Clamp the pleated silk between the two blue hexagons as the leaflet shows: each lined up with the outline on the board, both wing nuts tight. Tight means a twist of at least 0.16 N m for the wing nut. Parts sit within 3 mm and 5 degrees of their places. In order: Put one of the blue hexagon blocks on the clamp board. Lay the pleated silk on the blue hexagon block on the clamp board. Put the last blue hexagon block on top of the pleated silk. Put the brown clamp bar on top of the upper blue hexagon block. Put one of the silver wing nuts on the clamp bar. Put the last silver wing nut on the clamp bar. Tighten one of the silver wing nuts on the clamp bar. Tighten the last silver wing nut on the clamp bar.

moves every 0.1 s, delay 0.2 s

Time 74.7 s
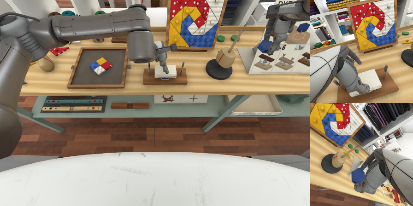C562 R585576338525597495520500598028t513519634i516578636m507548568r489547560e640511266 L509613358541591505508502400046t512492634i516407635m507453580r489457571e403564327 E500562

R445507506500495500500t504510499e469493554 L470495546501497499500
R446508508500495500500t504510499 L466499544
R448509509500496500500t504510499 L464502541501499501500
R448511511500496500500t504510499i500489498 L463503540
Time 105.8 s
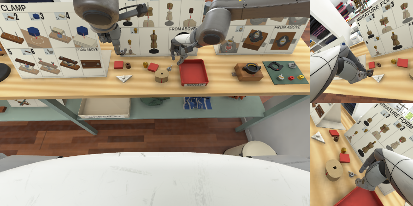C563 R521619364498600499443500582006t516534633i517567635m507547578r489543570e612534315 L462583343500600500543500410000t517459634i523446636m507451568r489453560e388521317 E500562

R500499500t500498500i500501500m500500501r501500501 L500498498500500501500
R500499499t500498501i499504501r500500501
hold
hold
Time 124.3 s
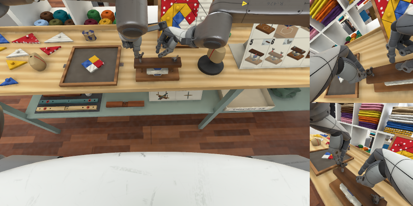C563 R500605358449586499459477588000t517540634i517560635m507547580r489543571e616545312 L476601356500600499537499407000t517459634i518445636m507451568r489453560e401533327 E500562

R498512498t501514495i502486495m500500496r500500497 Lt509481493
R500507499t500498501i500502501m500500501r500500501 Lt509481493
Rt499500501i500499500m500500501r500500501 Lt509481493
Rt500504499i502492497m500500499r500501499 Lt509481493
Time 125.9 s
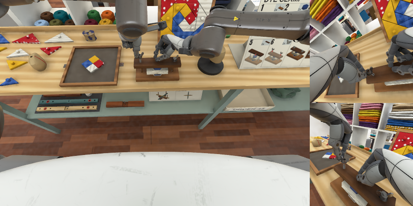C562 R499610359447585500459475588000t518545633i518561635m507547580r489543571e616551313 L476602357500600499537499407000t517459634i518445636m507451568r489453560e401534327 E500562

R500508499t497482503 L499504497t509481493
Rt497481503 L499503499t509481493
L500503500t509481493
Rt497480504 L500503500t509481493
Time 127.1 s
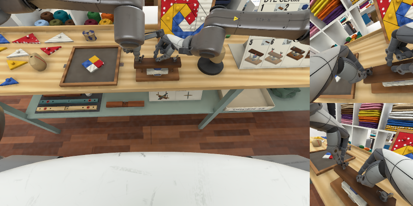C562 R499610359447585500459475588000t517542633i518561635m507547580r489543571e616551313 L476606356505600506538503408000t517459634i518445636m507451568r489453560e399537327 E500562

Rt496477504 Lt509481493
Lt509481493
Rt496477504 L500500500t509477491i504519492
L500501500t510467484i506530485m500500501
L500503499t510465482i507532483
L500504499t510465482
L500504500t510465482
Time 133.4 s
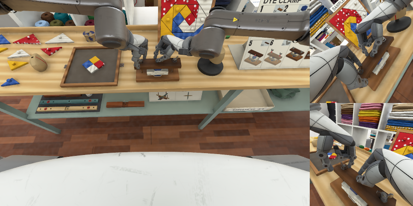C562 R499610359447585500459475588000t517541634i518561635m507547580r489543571e616551313 L482609351500600500461500408026t514477634i515417636m507453580r489457571e388534321 E500562

L481500492i501507499
L479500500i501509499
L481500510i500508499
L486500517i499505499
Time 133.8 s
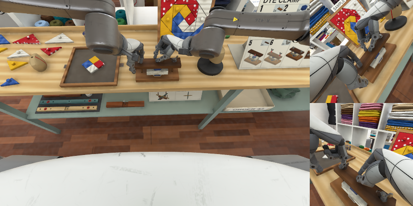C562 R499610359447585500459475588000t517542634i518561635m507547580r489543571e616551313 L477608346500600500460500408025t514477634i517418636m507453580r489457571e384533318 E500562

L495500521
L504501521i498498501
L513501516i498495501
L519501508i498493501
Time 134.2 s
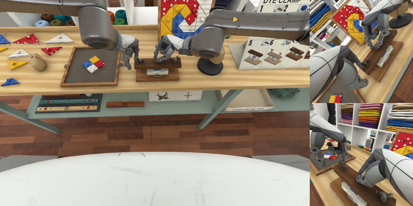C562 R499610360447585500459475588000t517541634i518561635m507547580r489543571e616551313 L474608353500600500460500408020t514477634i517428634m507453580r489457571e381532316 E500562

L520500498i499493501
L518500490501499500500i500494501
L514499482500495500500
L508499478500490500500i501499500
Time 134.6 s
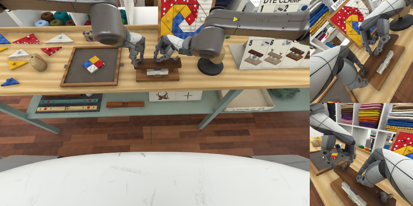C562 R499610359447585500459475588000t517541634i518561635m507547580r489543571e616551313 L480609355500600500461500408024t514477634i515421635m507453580r489457571e386533320 E500562

L498500478500486500500i501502500
Rt496479503 L490500482500485500500i501504500
L485500490500486500500i501507500
L482501499500486500500i500509499
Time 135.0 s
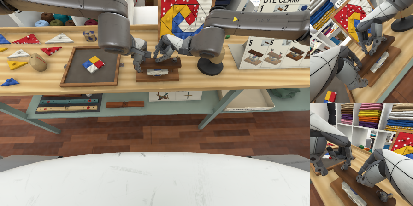C562 R499610359447585500459475588000t517541634i518561635m507547580r489543571e616551313 L482609347500600500475500403027t514477634i516414636m507453580r489457571e391534322 E500562

L484501509500485501500i499508499
L489501516500485501500
L499500520500485501500
L507501519500485500500i499496500
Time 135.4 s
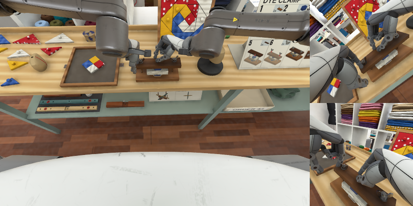C562 R499610359447585500459475588000t517542634i518561635m507547580r489543571e616551313 L476609348500600500495500400021t514477634i517426635m507453580r489457571e390534322 E500562

L513500514500485500500i499495500
Rt496479504 L515500509500487500500t500499500i499498501
L510501507500492500500t500499500i500499501
L503503508t500491498i501507499m500500499r500500499
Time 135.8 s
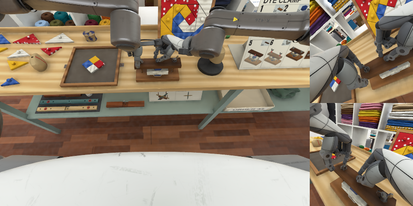C562 R499610359447585500459475588000t517541634i518561635m507547580r489543571e616551313 L479609355500600500516500401022t514477634i516424635m507453580r489457571e397536326 E500562

Lt502482496i503516496m500500497r500500497
L499501502t502481495i503518495m500500496
Lt501491499i501506499r500500497
Lt499501501m500500497r500500497
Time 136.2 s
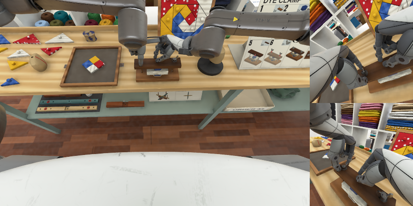C562 R499610359447585500459475588000t517542634i518561635m507547580r489543571e616551313 L481610357500600500521500402008t516468633i517434633m507453578r489457569e402537328 E500562

Lt499496500i500505499m500500497r500500497
Lt499494498i501507498m500500497r500500497
Lt500490497i501510497m500500497r500499497
Lt500490497m500500497r500499497
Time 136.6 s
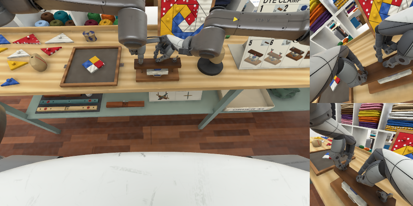C562 R499610359447585500459475588000t517542634i518561635m507547580r489543571e616551313 L481610357500600500521500402002t516464633i518437633m507453573r489457565e401537328 E500562

Rt497479502 Lt499491498m500500497r500499497
Lt500489497i502510497m500499497r500499498
Lt500486495i502514495
Lt500483494i503516494m500499498r500498499
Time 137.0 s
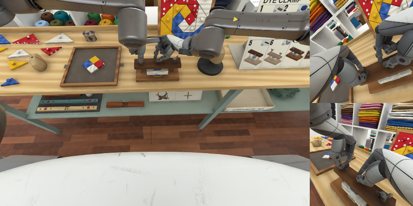C562 R499610359447585500459475588000t517541634i518561635m507547580r489543571e616551313 L481610357500600500521500402001t517463633i517438633m507453570r489455562e401537328 E500562

L500500500500501500500t501480492i504519491m500499499
R500508499 L500501499500507500500t501484494i503514494
R500507499 L500502500500513500500t501483493i502515493m500500501
Rt497480504 L500502500500516500500t502479492i501519492r500500501
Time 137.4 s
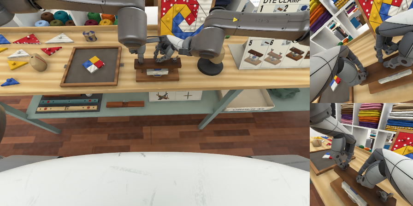C562 R499610359447585500459475588000t517541633i518561635m507547580r489543571e616551313 L481609357500600500519500402000t517459632i520442632m507452568r489453560e401537328 E500562

Rt497481504 L500502499500517500500t502477491i501520491
L499502499499517500500t502476490i503522490
R500507498t497482504 L499502500499517500500t502476490
L500503500499517500500t501482493i502518492m500500499r500500499
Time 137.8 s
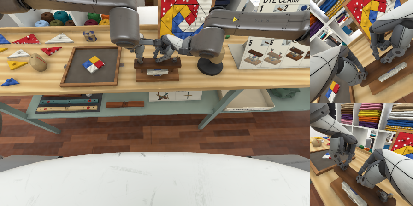C562 R499610359447585500459475588000t517541633i518561635m507547580r489543571e616551313 L481609357500600501497501400000t517459632i519441633m507452569r489453561e397536326 E500562

L499503500500516500500t500486495i502514494
R500507499 L499503500500512499500t500490497i502510496
L499503500499508499500t499494498i501507497
L499503500499506500500t499496499i501505498
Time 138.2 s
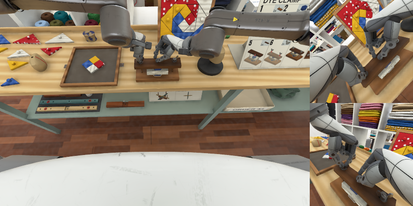C562 R499610359447585500459475588000t517541634i518561635m507547580r489543571e616551313 L481609357500600501475501403000t517458632i518441634m507452568r489453560e391535323 E500562

L499503500500506500500t499498500i501503499
L499503500500506500500t499498500i501504499
Rt497483503 L499503500500506500500t499495499i501506498
L499503501499506500500t498496499
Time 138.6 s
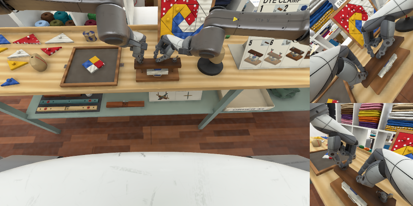C562 R499610359447585500459475588000t517541634i518561635m507547580r489543571e616551313 L481609357500600500468500405000t517459633i518440634m507452568r489453560e389535322 E500562

L499503500499507500500t498496499
R500500500500500500500 L500500500500499500500t498497499
Lt498497499
Rt497485503 Lt497497499
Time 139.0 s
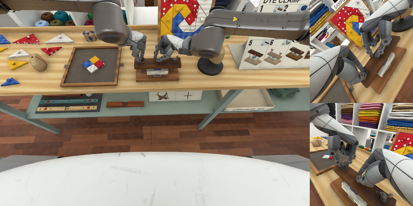C562 R499610360447585500459475588000t517539635i518561635m507547580r489543571e616551313 L481609357500600500463500407000t517458633i518440634m507452568r489453560e388535321 E500562

Rt498489502 Lt497496499i501506498
Rt498491502 Lt497496499
Lt497497499
R500504498t499492501 L500501499501502500500t497498499i501505499
R500506498t499493501 L500501499501504500500t497499499i501503499m500500501r500500501
Rt499494500 L500501499500507500500t497500500m500500502r500501502
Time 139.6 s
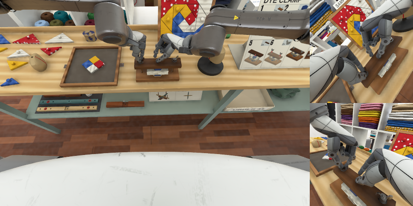C562 R499609359447585500459475588002t516536636i518561635m507547580r489543571e616550313 L481608357500600500465500406000t517459633i518440634m507452568r489453560e388535321 E500562

R500507499t499494501 L500501500500510500500t497501500i500502499m500500503
Rt499494501 L500501500500511500500t497501500r500501502
Rt499494501 L500501500500511500500t497499500i501505499
Rt499494501 L500501500500511500500t497499499i501506498m499500500r500500499
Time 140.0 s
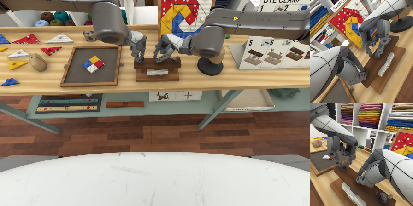C562 R499610359447585500459475588000t516538635i518561635m507547580r489543571e616551313 L481609357500600501456501410000t517459633i517439634m507452570r489454562e386535320 E500562

L500501500500511500500t497497499i501508497m500500499
Rt499494501 L500501500500511500500t496498500i501506498m500500498r500499498
L500501500500511500500t500497500i501505499
Rt499494501 Lt500497499i501506498
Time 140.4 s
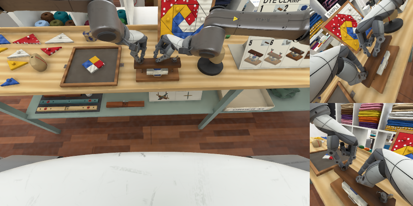C562 R499610359447585500459475588000t517539635i518561635m507547580r489543571e616551313 L481608357500600501445501416000t517459632i517439634m507452570r489454562e384535319 E500562

Lt499499499i501506498
Rt499495501 L500501500t499500500i501506498m500500501r500500501
L500501500500502500500t499501501i501505499m500500502r500501502
Rt499495502 Lm500501503r500501503
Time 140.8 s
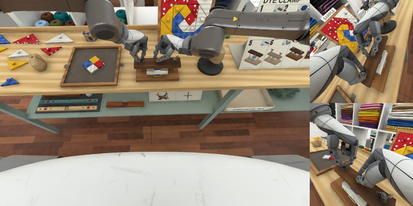C562 R499610359447585500459475588000t517540634i518561635m507547580r489543571e616551313 L481608357500600501438500421000t517459633i517435635m507452569r489454561e383535318 E500562

Lr500501502
Rt499496502 Lt500502500i501504499m499500502r500501502
Lm499500502r500501502
L499501500500502500500t499503500m500500503r500501502
Rt499495501 L499501500500503500500i500503499m500500503r500500502
R500506500 L499501499500505500500m500500503r500500502
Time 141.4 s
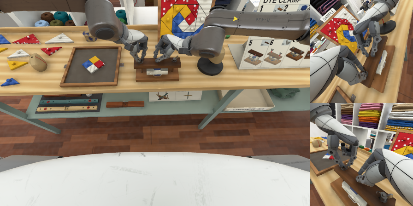C562 R499610359447585500459475588000t517541635i518561635m507547580r489543571e616551313 L481608357500600501438500422000t517459633i517435636m507453573r489456565e383535318 E500562

L499501499500507500500t499500500i501506498
R500506500 L499501500500509500500t500498500i502509498m500500499r500500499
Rt499494501 L499501500500510500500t500495499i502512497m500500497r500500497
L499501500500509500500t500495499i502514496
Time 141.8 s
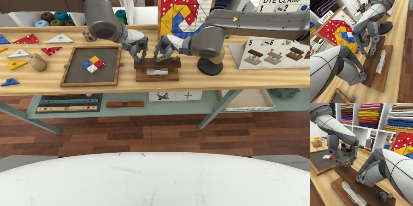C562 R499610359447585500459475588000t517541635i518561635m507547580r489543571e616551313 L481608357500600501433501426000t517459633i516433636m507453576r489456567e383535318 E500562

L500501500500507500500t500496499i502513496m500500497r500499497
L500501500t500499500i502511497m500500497r500499497
Rt499493501 L500501500500503500500t500501500i502510497m500499497r500499498
R500500500500500500500 L500500500500500500500m500499500r500500501
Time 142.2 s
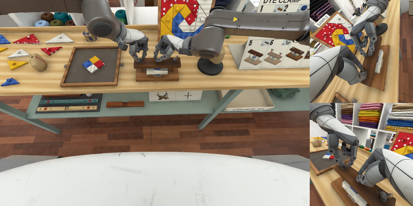C562 R499610359447585500459475588000t517542634i518561635m507547580r489543571e616551313 L481608357500600500427500431000t517458633i516431637m507453572r489455563e382535317 E500562

Lm500500501
Lm500501502
Lr500500501
R500501498
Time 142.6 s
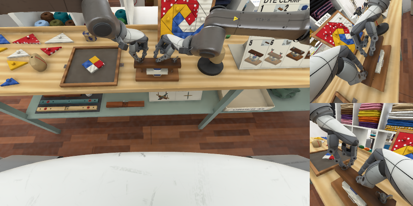C562 R499610359447585499459475588000t517539634i518561635m507547580r489543571e616551313 L481608357500600500429500430000t517458633i516431636m507452571r489455564e382535316 E500562

Rt499497501 Lt499501501i501509498m500500501r500501501
Lt499505501i501505499m500500502r500501503
Lt498510501i500499499m500500505r500501505
Rt500498501 Lt498513501i500497499m500500505r500501506
Lt497515502i500497499m499500505
Lt497514502i500498499
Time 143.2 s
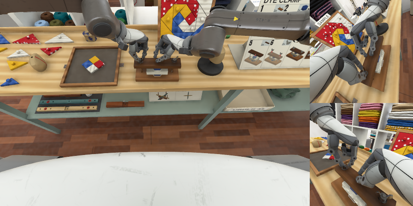C562 R499610359447585499459475588000t517539634i518561635m507547580r489543571e616551312 L481608357500600500428500430000t517459632i516430636m507453575r489456567e382535316 E500562

Rt500498501 Lt499508501m500500502
Lt500501500
Lt501497500
hold
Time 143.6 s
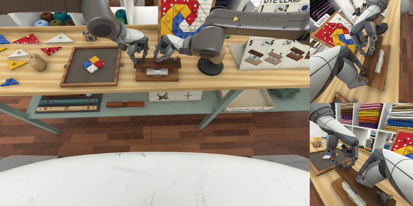C563 R499610359447585499459475588000t517540634i518561635m507547580r489543571e617551312 L481609357500600500428500431019t514475635i516427635m507453580r489457571e382535316 E500562

R501496498 L500495498
R502484497500500499500 L500484498t500499500i501501501
R506474494501499495500t499496500i499503500 L504476498499498497500t501497500i501499501
R512472489501498489500t499495499i499506500 L511478498498495492500t500496499i500502500
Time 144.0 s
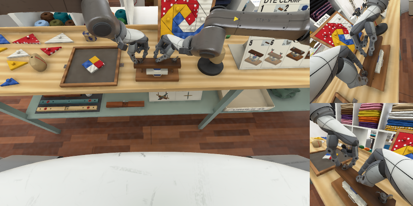C563 R499609358447585499459475588000t517539635i518561635m507547580r489543571e617549312 L481607357500600500427500431016t515472634i516426635m507453580r489457571e381534315 E500562

R517477487501498484500t500500499i499502500 L517486498496493487500t501487497i501511497m500500498r500500498
R521485492501499481500t500498499i500504500 L519494499496492484500t500498500i499504500m499500500r500500501
R524492497501499480500t500499500 L518501501496492483500t500499501i500504501r500500501
R525497501500500480500t499495500i499506500 L516504501496493482500t500501501r500500501
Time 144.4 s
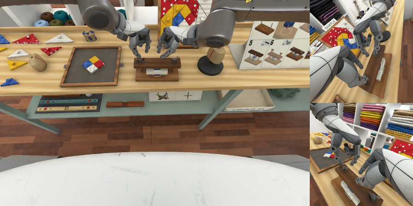C562 R504600356458591500455479587004t516535634i517564635m507547580r489543571e617537311 L485600357510599498432505427009t516467633i517429635m507453580r489457571e381534315 E500562

R525501503500500480500t499492500i499508500 L513506501496493482500t500497501i500506500
R523504503499501481500t498490500i499510500 L511508501496494482500t501496500i501507499
R518508501499501484500t499492500i500509500 L510511502496494482500t501496500
R511513500500501489500t499495500 L509515503497495483500t501493498i501507498r500500499
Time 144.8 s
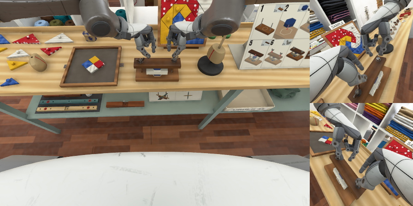C563 R515599356484599501451491587011t515531634i516570635m507547580r489543571e616526310 L493601357534594494442516420005t516464634i517434636m506453580r489457572e379542315 E500562

R505516499 L508517502497496486500t500499500i499499500r500500499
R502517498500500498500 L507518501t500499500i499500500r500499500
R501514498e495505505 L505517499500499497500t500491497i501508497m501500498r500500499
R501508499e495503504 L503514498t500501501i500498501m501500500r500500501
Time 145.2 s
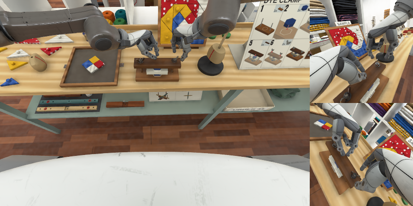C563 R521604356499600501451499587023t514523634i517578635m507547580r489543571e614525312 L498606358555583492453523415000t517459633i518441634m506453580r489457571e378555313 E500562

L501509498t499500500i500499500
Lt500494498i501506498m500500499r500500499
Lt501488495i503516493m500500496r500500497
Lt500490496i502515494r500500497
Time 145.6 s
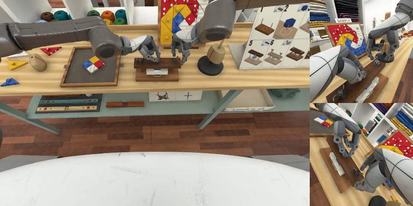C562 R521608356500600500451500587024t514523634i517579635m507547580r489543571e613526313 L499611359558581492454525415000t518454633i518440635m507453580r489456571e378560313 E500562

R500500500 Lt500491497m500500497r500500497
L500504500t500491497i502513495m500500497r500500497
Lt500492497m500500497r500500497
Lt500492497m500500497r500500497
